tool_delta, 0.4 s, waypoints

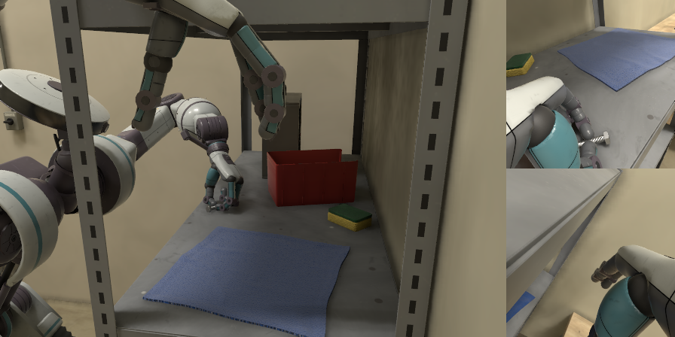R -54 73 445, 0 100 0, 98 0 -18, 119, tips 21 -14 152, 30 130 154, 6 130 155. L -102 433 1056, -24 93 -29, -77 0 64, 0, tips 25 -42 132, 29 -66 134, 8 -54 88. Camera 431, 0 28 96, 100 1 0

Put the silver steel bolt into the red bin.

R500501500 L502500496500500500501t500491497i501506497m500500493
